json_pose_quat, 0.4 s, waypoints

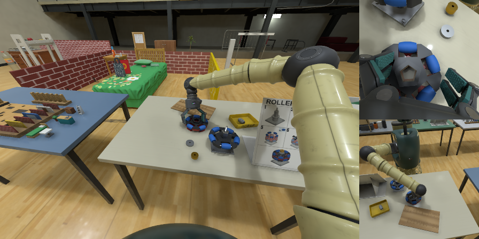R 725 -95 31, -50 -8 -86, -16 99 0, 112. Base. Camera 137 -1 493, 80 -1 -60, -1 -100 0
{"arm": {"position": [0.725, -0.095, 0.031], "rotation": [0.259, 0.079, -0.962, 0.022], "gripper": 0.112}, "base": [0.000, 0.000, 0.000]}

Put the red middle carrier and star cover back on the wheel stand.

{"arm": {"position": [0.725, -0.095, 0.028], "rotation": [0.258, 0.079, -0.963, 0.022]}}
